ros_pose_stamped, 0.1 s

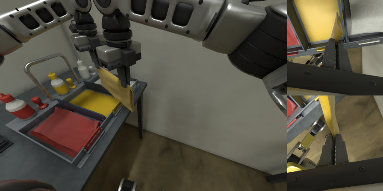R 379 136 1031, -1 0 -100, 84 -54 0, 4. L 485 301 1031, -1 0 -100, 84 -54 -1, 4. Base. Head 12 42. Camera 123 18 1222, 73 16 -67, 21 -98 0
right_pose: {position: {x: 0.3790, y: 0.1359, z: 1.0311}, orientation: {x: -0.878, y: -0.479, z: 0.003, w: 0.001}}
right_gripper: {position: 0.0041}
left_pose: {position: {x: 0.4853, y: 0.3010, z: 1.0311}, orientation: {x: -0.878, y: -0.478, z: 0.003, w: 0.002}}
left_gripper: {position: 0.0041}
base: {forward: 0.0000, left: 0.0000, turn_left: 0.000}
head: {pan: 0.211, tilt: 0.732}

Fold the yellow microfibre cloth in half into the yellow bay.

right_pose: {position: {x: 0.3781, y: 0.1359, z: 1.0316}, orientation: {x: -0.879, y: -0.477, z: 0.003, w: 0.000}}
right_gripper: {position: 0.0000}
left_pose: {position: {x: 0.4845, y: 0.3010, z: 1.0317}, orientation: {x: -0.879, y: -0.477, z: 0.002, w: 0.001}}
left_gripper: {position: 0.0016}
base: {forward: 0.0331, left: 0.0000, turn_left: 0.000}
head: {pan: 0.212, tilt: 0.733}
